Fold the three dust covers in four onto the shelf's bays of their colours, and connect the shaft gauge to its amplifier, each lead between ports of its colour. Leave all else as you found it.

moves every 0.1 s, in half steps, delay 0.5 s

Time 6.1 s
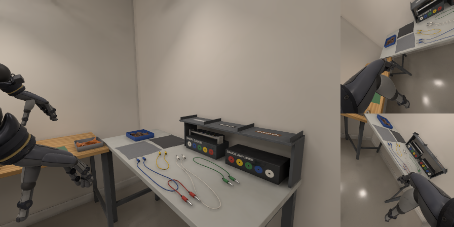C509 R436560330500600500541500591096t515488623i521606624m504606625r487607622l472604602e402451264 L359534420500600500459500409096t515512623i521394624m504394625r487393622l472396602e285535397

hold
B502500500
B508500501
B516500503
B525500504
B533500506
B540500507
B546500508
B552500509
B558501510
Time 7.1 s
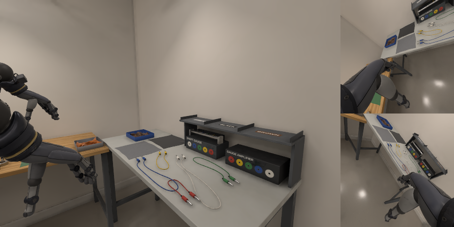C509 R437560334500600500541500591096t515488623i521606624m504606625r487607622l472604602e403451267 L360533423500600500459500409096t515512623i521394624m504394625r487393622l472396602e286535400

B563501511
B566501510
B569501510
B571501511
B572501511
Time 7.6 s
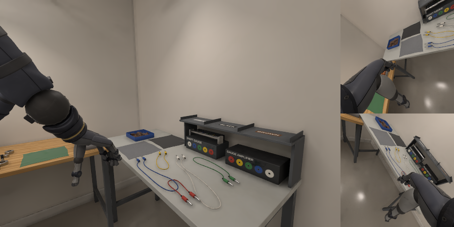C509 R447560364500600500538500593096t515488623i521606624m504606625r487607622l472604602e415451297 L366534451500600500462500407096t515512623i521394624m504394625r487393622l472396602e293535426

B572501511
B571501511
B569501511
B566501510
B563501509
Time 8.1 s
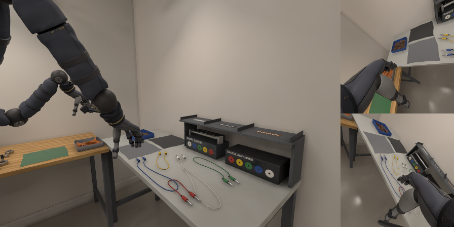C509 R458560405500600500534500594096t515488623i521606624m504606625r487607622l472604602e429451337 L374534488500600500466500406096t515512623i521394624m504394625r487393622l472396602e302535460

B558500509
B552500508
B546500508
B539500508
B532500506
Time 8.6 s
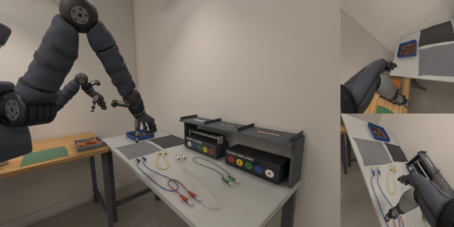C509 R467560445500600500530500595096t515488623i521606624m504606625r487607622l472604602e441451376 L380534525500600500470500405096t515512623i521394624m504394625r487393622l472396602e309535494

B524500504
B516500503
B508500501
B504500496
B506500486
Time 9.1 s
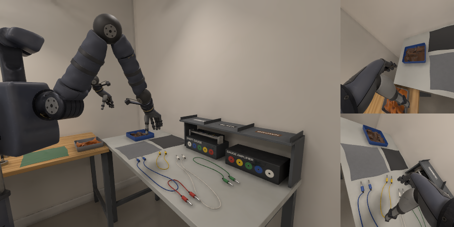C509 R472560470500600500528500596096t515488623i521606624m504606625r487607622l472604602e447451398 L383534548500600499472499404096t515512623i521394624m504394625r487393622l472396602e313535512

B512500473
R504502502 B519499459
R505504504 L506504505 B525499448
L507502502 B530499439
R502500499 L504500499 B533498432
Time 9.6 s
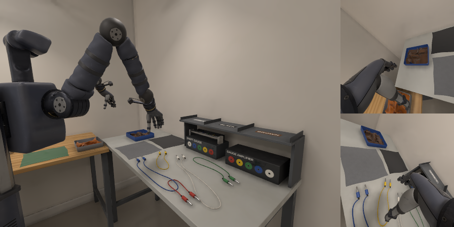C509 R474560475500600500529500596096t515488623i521606624m504606625r487607622l472604602e450451405 L385534553500600500471500404096t515512623i521394624m504394625r487393622l472396602e316535521

R500500497 B535498425
R501500496 B537497423
B537497423
B536497425
B535498430
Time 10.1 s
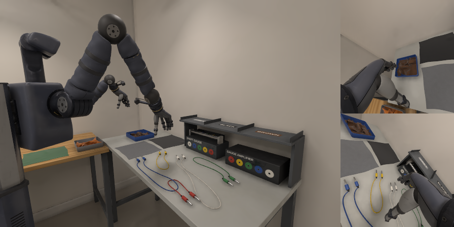C509 R490560460500600500547500588096t515488623i521606624m504606625r487607622l472604602e451451396 L418534555500600500453500412096t515512623i521394624m504394625r487393622l472396602e343535536

B532498435
B528498442
B523499453
R497498501 L496498499 B517499466
R497498503 B511499477
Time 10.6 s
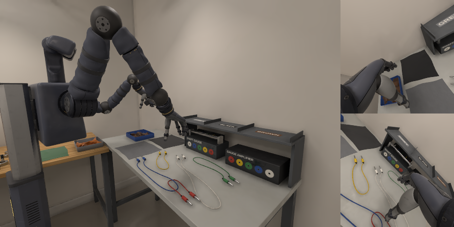C509 R506560434500600500570500572096t515488623i521606624m504606625r487607622l472604602e451451384 L464534545500600500430500428096t515512623i521394624m504394625r487393622l472396602e386535548

B505500489
R497498503 L495498503
L495498503
hold
hold
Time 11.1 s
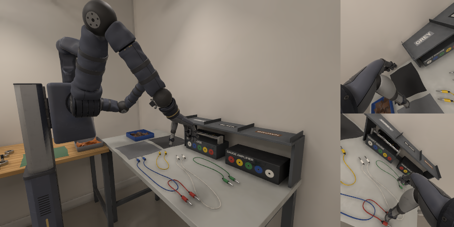C509 R511560418500600500580500560096t515488623i521606624m504606625r487607622l472604602e449451378 L487534534500600500420500440096t515512623i521394624m504394625r487393622l472396602e409535550

hold
E507506
E529526
E560555
E588580
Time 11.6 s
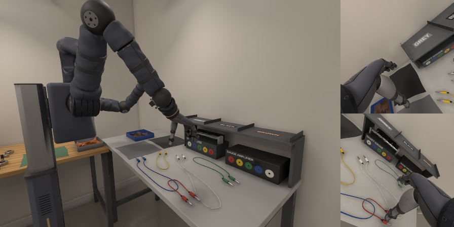C509 R511560418500600500581500559096t515488623i521606624m504606625r487607622l472604602e449451377 L487534534500600500420500441096t515512623i521394624m504394625r487393622l472396602e412535550

E601591
E592582
E563557
hold
hold
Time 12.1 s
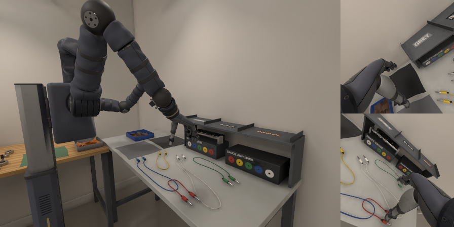C509 R511560418500600500581500559096t515488623i521606624m504606625r487607622l472604602e449451377 L487534534500600500420500441096t515512623i521394624m504394625r487393622l472396602e412535550

hold
hold
hold
hold
hold
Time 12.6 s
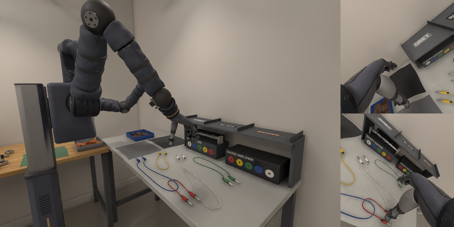C509 R511560418500600500581500559096t515488623i521606624m504606625r487607622l472604602e449451377 L487534534500600500420500441096t515512623i521394624m504394625r487393622l472396602e412535550

hold
R499502499500502500500
R499508496503504500500
R498512491504506502500
R496516490504508502500
R495522491505512503500
R493526495507512505500
R492530500507512505500
R490536504507514505500
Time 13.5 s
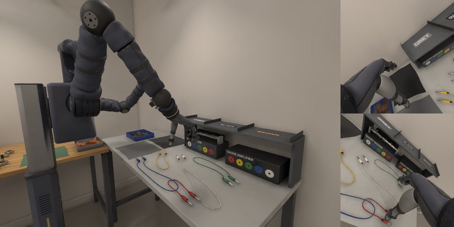C509 R511561417500600501582499558096t515488623i521606624m504606625r487607622l472604602e449453373 L487534534500600500419500441096t515512623i521394624m504394625r487393622l472396602e412535550

R485542510508514506500
R483544520509512508500
R480544531511510509500e517592447
R476542545511508509500e520604453
R474542558509504508500e526610463
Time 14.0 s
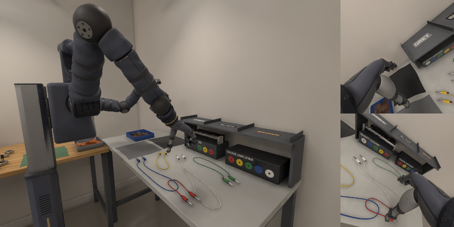C509 R509568416497600507587499549096t515488623i521606624m504606625r487607622l472604602e451465359 L488534534500600500419500441096t515512623i521394624m504394625r487393622l472396602e412535550

R472538568509502508500e532612479
R468530579508500509500e537616494
R464522586508498509500e541612509
R460514594508496506500
R459506595505492503500
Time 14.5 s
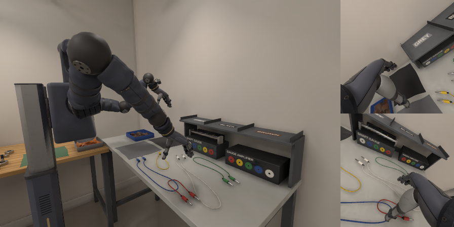C509 R504580425490598517592502540096t515488623i521606624m504606625r487607622l472604602e456491346 L488534534500600500419500441096t515512623i521394624m504394625r487393622l472396602e412535550

R461500591499486499500e548598548
R464494583493482495500e549586561
R466488576491480492500e547574568
R463486570488478489500e544566573
R464480564489478488500
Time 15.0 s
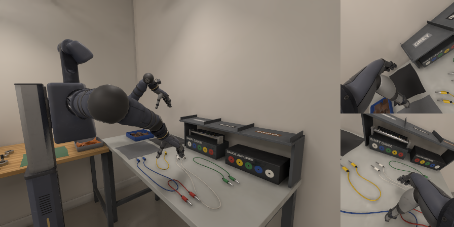C509 R494586447483596524591506542096t515488623i521606624m504606625r487607622l472604602e467521350 L488534534500600500420500441096t515512623i521394624m504394625r487393622l472396602e412535550

R465476557489480488500
R467474550489482488500
R469474544491482487500
R472474535492484488500
R476478530492486491500e515520559
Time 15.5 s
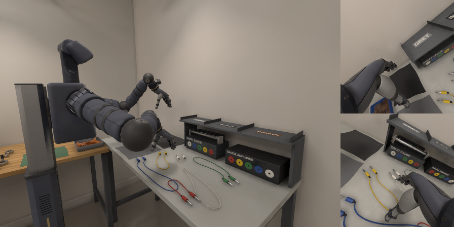C509 R485584468486598514582504557096t515488623i521606624m504606625r487607622l472604602e479540368 L488534534500600500420500441096t515512623i521394624m504394625r487393622l472396602e412535550

R479480524493490493500
R485484519496492493500
R489488512498494494500
R493492507497496497500
R496496504499498499500
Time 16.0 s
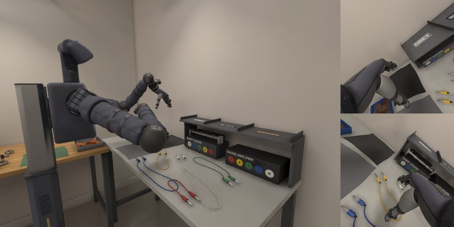C509 R477577479495600504572501569096t515488623i521606624m504606625r487607622l472604602e486547386 L488534534500600500420500441096t515512623i521394624m504394625r487393622l472396602e412535550

hold
R500500500
hold
Rt500502501i500498501m500498500r500498500l500498501 L499500501t500498501i500502501m500502500r500503500l500502501
R499500499t500510501i500490501m500489500r500489500l500492504 L483504507t500490501i500510501m500511500r500511500l500508504e485498522
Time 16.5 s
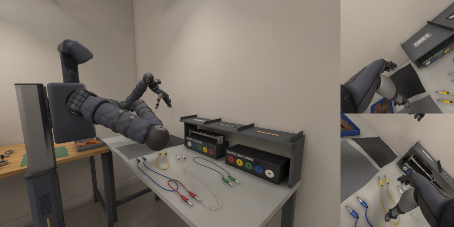C509 R474573483500600500568500573096t515488623i521606624m504606625r487607622l472604602e488548393 L488534534500600500420500441096t515512623i521394624m504394625r487393622l472396602e412535550

Rt500511501i500489501m500488500r500488500l500492504 L462510515500502500500t500489501i500511501m500512500r500512500l500508504e466498543
R497500503t500513500i500488500m500488500r500489500 L445514522t500487500i500512500m500512500r500512500e450492561
Rt500512500i500489500m500488500r500488500l501494503 L439516525500504500500t500488500i500511500m500512500r500512500l501506503e441494563
R496502504t500507500i500497500m500498500r500494500l501494503 L438522526t500493500i500503500m500502500r500506500l501506503e435492563
R496504504i500499500m500499500r500499500l500492502 L436528522499504501500i500501500m500501500r500501500l500508502e430492560
R495504507t500505500i500499500m500499500r500497500l500494501 L436530522t500495500i500501500m500501500r500502500l500506501e427486557
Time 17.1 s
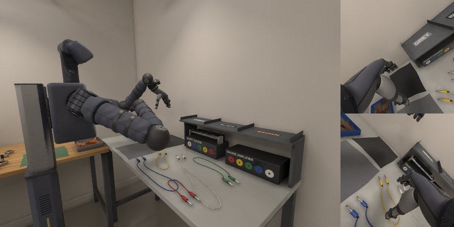C509 R474574483500600500568500573084t515497624i521596626m504597625r488597622l472598606e488548393 L484535535500600500419500441084t515503624i521404626m504403625r488403622l472402606e409535554

R492504509t501518499i500490500m500493500l500498500 L436532522499504501500t501482499i500510500m500507500l500502500e423486552
R491506511t500501500i500496500m500495500r500497500 L436536522t500499500i500504500m500505500r500503500e425500542
R492506512l500499500 L435540520500504500500l500501500
R491508514l499504499 L438544518500504500500l499496499
R491508516 L442544519499504501500
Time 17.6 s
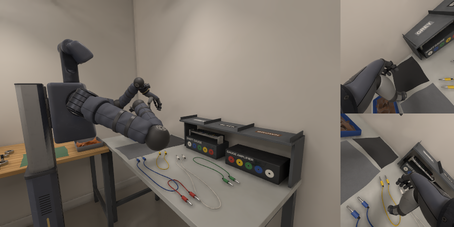C509 R473574484500600500568500573065t515508624i521588626m504589625r488588622l473585610e488549395 L467542541500600500417500444065t515492624i521412626m504411625r488412622l473415610e391533571

R488508516l499505498 L445548517499504501500l499495498
R488508516 L445548517500504500500
R486510518 L448550514501504501500
R485512519 L451552514501504501500
R485514519 L455556513500504500500
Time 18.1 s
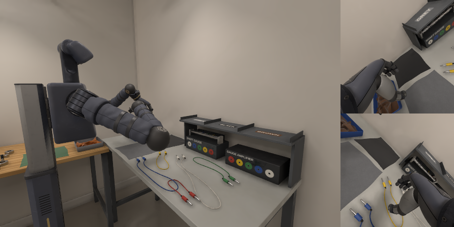C509 R471576488500600500568500573059t515509624i521584626m504584625r488585622l473584611e488551399 L451553547500600500415500447059t515491624i521416626m504416625r488415622l473416611e371537579

R486516520 L457556512500504500500
R486518523 L461556510499504501500
R486520526 L465556509
R480528529 L468560507500502500500
R475538533 L469562504
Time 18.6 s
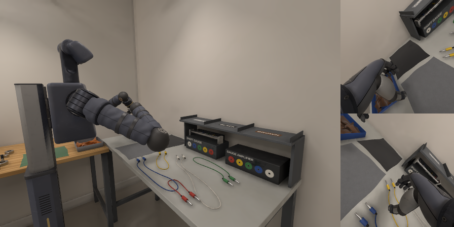C509 R467579493500600500568500573060t515509624i521584626m504584625r488585622l474583611e487554406 L437567551500600500413500450060t515491624i521416626m504416625r488415622l474417611e351542581

R473544532 L469562504500502500500
R474546534 L471560504500504500500
R477550534 L477560504
R477552534 L483560505
R478550533 L486558499
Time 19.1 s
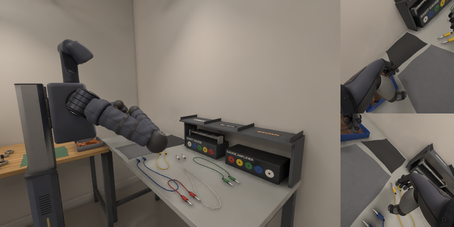C509 R462586500500600500568500573060t515509624i521584626m504584625r488585622l474583611e484560414 L428582553500600500412500452060t515491624i521416626m504416625r488415622l474417611e335545580

R478546530 L487552498500502500500
R485530519 L492534497
L496514498
R500502500
hold
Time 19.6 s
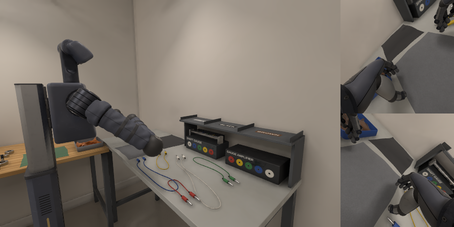C509 R456599509500600500568500573060t515509624i521584626m504584625r488585622l474583611e478567422 L422599553500600500411500454060t515491624i521416626m504416625r488415622l474417611e326547577

R500500500
hold
R499500501 L500502500
R499506501e503496500 L500506500
R499512501 L501510499
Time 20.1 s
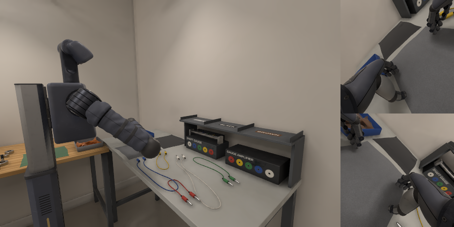C509 R454604512500600500568500573060t515509624i521584626m504584625r488585622l474583611e476569424 L421603553500600500411500454060t515491624i521416626m504416625r488415622l474417611e325548576

R500516500 L503514500
R499518501 L500516500
R499518501 L500516500
R499514501 L501512499
L500506497
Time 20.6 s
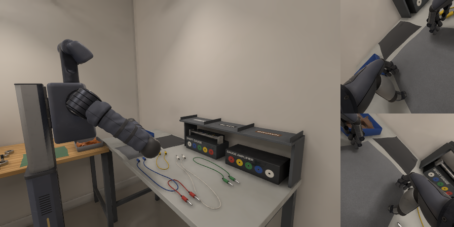C509 R453605512500600500568500573060t515509624i521584626m504584625r488585622l474583611e476569424 L421604553500600500411500454060t515491624i521416626m504416625r488415622l474417611e325549576

Rm500501500
hold
hold
Rt500501500 L501504501
R500506500 L501508501
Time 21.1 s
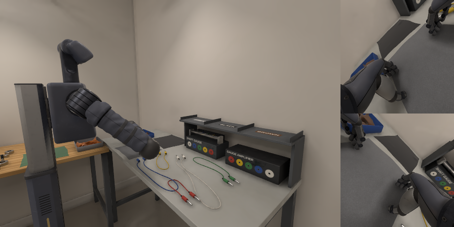C509 R453608513500600500568499573060t515509624i521584626m504584625r488585622l474583611e475570423 L421608553500600500411500454060t515491624i521416626m504416625r488415622l474417611e325550575

Rm500501501 L500506500
Lm500499500
hold
hold
Rt500509500i500492500m500492500r500492500l499499498 Lt500491500i500508500m500508500r500508500l499500498
Rt500513500i500488500m500488500r500488500l499496498 Lt500488500i500512500m500512500r500512500l499504498
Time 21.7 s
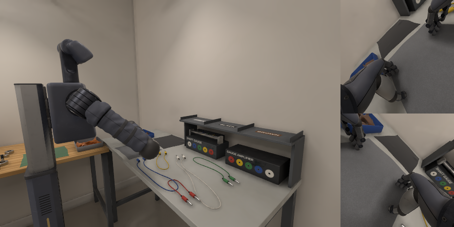C509 R453608513501600500568499573060t515509624i521584626m504584625r488585622l474583611e475570424 L421608553500600500411500454060t515491624i521416625m504416625r488415622l474417611e325551575

Ri500488500m500488500r500488500l499495498 Lt500488500i500512500m500512500r500512500
Rt501510500i500494500m500495500r500495500l499491499 Lt500499500i500501500m500499500r500505500l499507499
Rt501503500i500496500m500496500r500496500l500495500 Lt501495499i500503499m500501500r500505500l500508500
Rt501503500l500495500 Lt501491499i500506499m500502500r500504500l500507500
Rt500501500m500499500r500494500l500495500 Lt501490498l500504500
Rt501506499i500496499m500499500r500494500l500494500 Lm500503500r500502500l500503500
Rt501511498i500493498m500498499r500495500l500495500 Lt500495500i499504500m500503500r500503500l500503500
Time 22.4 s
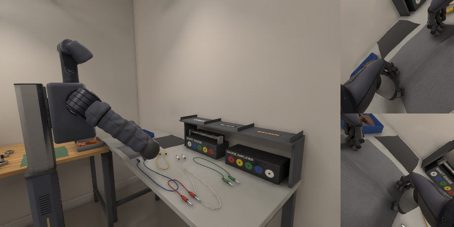C509 R453608513500600500568500573037t514520624i521572626m504572625r488572622l472577609e475570424 L421608553500600500411500455039t515481624i521426626m504427625r488428622l472422609e325551575

Rm500497499 Lt500497500i499504500l500503500
Ri500496500r500498500l500498500 Lt500497500i500505500m500503500r500503500l500503500
Rm500498500r500498500l500498500 Lm500503500r500503500l500504500
Rt500500501r500498500l500498500 Lt500500501i500502500r500503500
Rt500498501r500498500l500498500 Lt499502501r500503500l500503500
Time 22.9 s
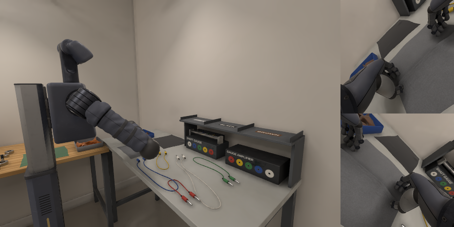C509 R453608513500600500568500573027t515526624i521567625m504569625r488565622l472568609e475570424 L421608553500600500411500455025t516471623i521431625m504430625r488433622l472431609e325551575

Rm500499501r500498500l500498500 Lm500501500r500503500
R500506497r500498500l500497500 Li500501500l500502500
Rt499497501r500498500 Lt500501500
Lt500502500r500501500
hold
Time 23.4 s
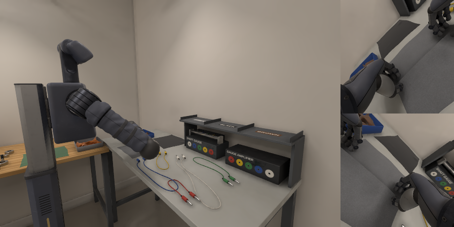C509 R453608513500600501568499573018t516531623i521563625m504567624r488563622l472565609e475570424 L421608553500600500411500455019t516469623i521435625m504434625r488437622l472435609e325551575

Rm500499500r500499500
hold
Rt500502500i500498500m500498500 Lt500496500i500503500m500501500
Rt501509498i499494499m500496499 Lt501489498i499506499m500503500
Rt501516495i499490498m500494499l501499500 Lt502482495i499510498m500505499
Rt502517494i499490497m500494498r500498500l501498500 Lt502483494i499510497m500506498r500502500l500502500
Ri500493498l500497500 Lt501488496i500508498m500505499l500503500
Rt501509497i500493498m500497500r500497500l500497500 Lm500504499r500503500
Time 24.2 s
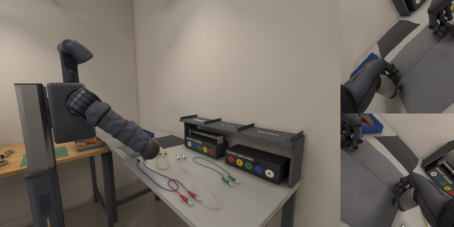C509 R453608513500600501568499573018t515531623i521563625m504565625r488559622l472562609e475570424 L421608553500600500411500455021t515471624i521435625m504435625r488440622l472438609e325551575

Rm500498500 Li500507498l501502500
Rt501509497i499492498m500497500r500498500l500498500 Lt500491497i500508498m500504499r500502500l501502500
Rt501510496i499491497m500497499r500498500l500498500 Lr500502500l500502500
Rt501511496m500497499r500498500l500498500 Li499509497m500505499r500502500l500502500
Ri500491497m500497499r500498500 Lt500490496r500502500l500502500
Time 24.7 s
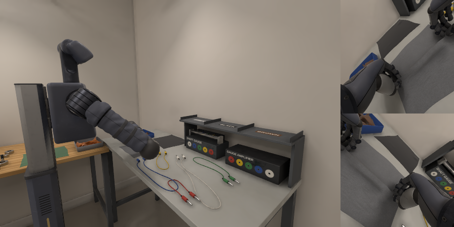C509 R453608513500600501568499573000t516542620i521556624m504558623r488558622l473560609e475570423 L421608553500600500411500455000t517457620i521442624m504441623r488441622l472439609e325551575

Rl500499500
Ri500490497 Li500510497r500501500
Rt501512496m500496499r500499500l500499500 Lt501489496l500501500
Lm500505499r500501500
Ri499489496r500499500l500499500
Rt501513495m501496499r500498500l500498500 Lt500488495i499511496m501506498r500501500l500501500
Lr500501500
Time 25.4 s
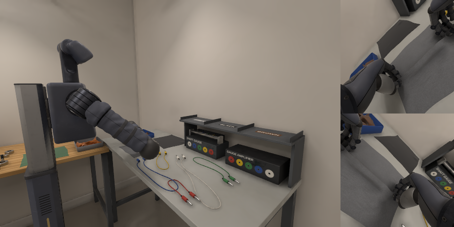C509 R453608513500600501568499573000t516543621i521556625m504556624r488553622l472555609e475570423 L421608553500600500411500455000t517457621i521443624m504442624r488446622l472444609e325551575

R501504499i499488496 L499504501r500501500l500501500
R501494499 L499494501t500487495
R501482499m500496498 L501482501
R500472500t501514494m500496498r500499500l500499500 L503470500
R500466500i498488495 L503466500r500501500l500501500
R501464499 L503464500i499512496
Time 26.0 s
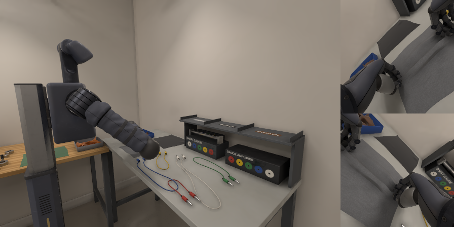C509 R453608513500600501568499573000t516543622i522556625m504555624r488551622l472553609e475570423 L421608553500600500411500455000t517457622i522443625m504443625r488447622l472446609e325550575

R503464500 L503466500
R504464502e512482511 L501466501m500506498
R505464503 L504464504
R508464506 L505464506t500486494
R511464509 L509464508r500501500
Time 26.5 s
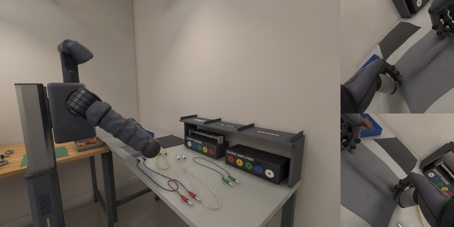C509 R453603513500600500568500573000t516543622i521555625m504554624r488550622l472552609e476569425 L421603553500600500411500454000t517457622i522442625m504443625r488448622l472446609e326549576

R514464509 L512464511m500506497l500501500
R515466511 L515464514i499512495
R516468512 L518464514
R520468514 L519466515
R523470514 L523468517
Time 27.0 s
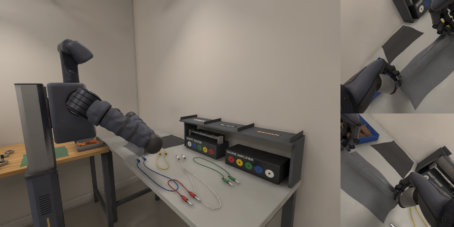C509 R455592514500600500568500573000t515543622i520555625m504554624r488550622l472552609e479564428 L422592554500600500411500454000t517457622i522443625m504444625r488449622l472447609e327545578

R523474517 L526472520
R524474518 L523474517
R523476517 L520476517e517490507
R522478515 L522480518e517490507
R519484512 L519484518
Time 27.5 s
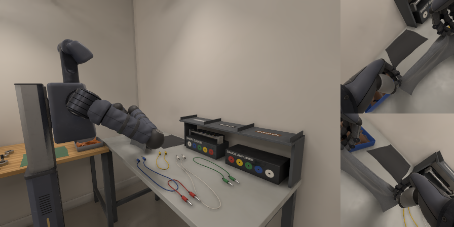C509 R459584516500600500568500573000t515543622i520556625m504554624r488550622l472552609e481561431 L426583557500600500411500455000t517457622i522443625m504444625r488450622l472448609e331544579

R511492506 L509490510
L503496503
hold
hold
hold
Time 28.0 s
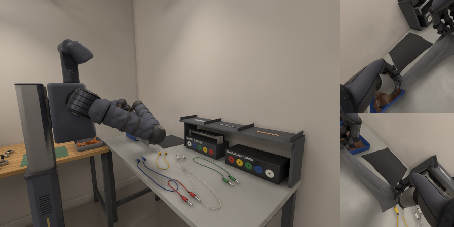C509 R465577521500600500568500573000t515543622i520556625m504554624r488550622l472552609e483556435 L433576563500600500411500455000t517457622i522443625m504444625r488450622l472448609e337542581

hold
hold
hold
hold
hold
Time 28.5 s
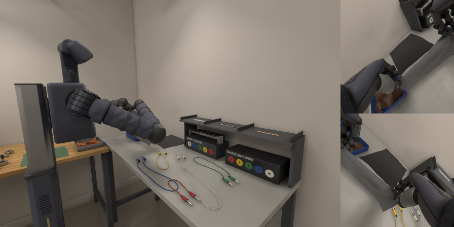C509 R466576522500600500568500573000t515543622i520556625m504554624r488550622l472552609e483556435 L434575563500600500411500454000t517457622i522443625m504444625r488450622l472448609e338542581

hold
hold
hold
hold
hold
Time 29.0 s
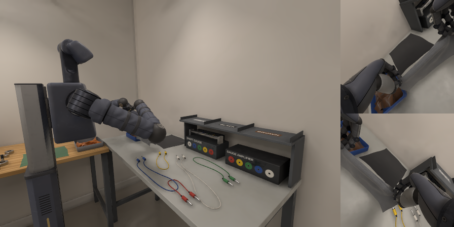C509 R466576522500600500568500573000t515543622i520556625m504554624r488550622l472552609e483556435 L434576563500600500411500454000t517457622i522443625m504444625r488450622l472448609e338542581

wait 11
R500500500503500495500 L499500501503500495500
R499500499508500491500 L497500500508500491500
R497500497509500489500e503498489 L496502498508500488500
R500500497508500488500 L497504497508500488500
R499502499509500486500 L497502497511500488500
R499502499509500486500 L496502498511500488500
R497502497512500487500 L497502497511500485500
R497502497512500487500 L497504497511500485500
R496506496511500485500 L497504497512500484500
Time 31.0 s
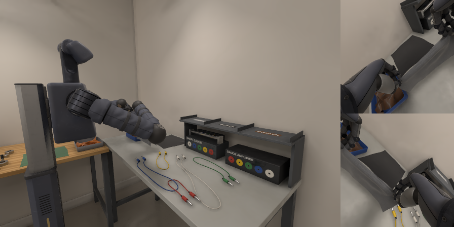C509 R466576522507600505568492573000t515543622i520556625m504554624r488550622l472552609e483555433 L434576563507600505411508455000t517457622i522443625m504444625r488450622l472448609e334542580

R496506496512500484500 L499504499512500484500
R496506496512500484500 L499506499511500485500
R496506496511500485500 L496508498511500485500
R491512492508500488500 L492512494509500486500
R482516489506500492500 L488518489508500491500
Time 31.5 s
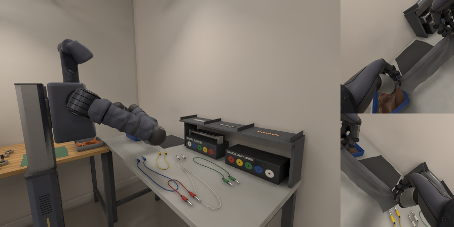C509 R466577522519597515566476571000t515543622i520555625m504554624r488550622l472552609e483558431 L434576563519597515413524456000t517457622i522443625m504444625r488450622l472448609e329543579

R477522483506500492500 L481522485505500493500
R474528480506500492500e492516488 L476526482505500493500
R473528479505500493500 L471528480505500493500
R473524479503500495500 L471530480505500493500
R476524482 L474528480
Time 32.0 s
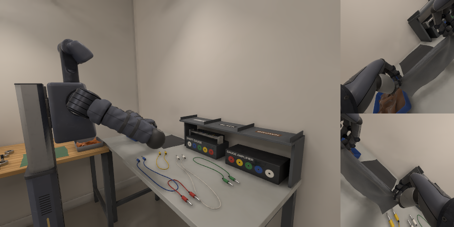C509 R465578521531592523562462568000t515543622i520555625m504554624r488550622l472552609e481560428 L434578563531592524417539459000t517457622i522443625m504444625r488450622l472448609e325545577

R478526482501500499500 L477526483
R481526485 L480526483
R482526486 L480526483
R482524486 L480524480
R481522485 L481522482
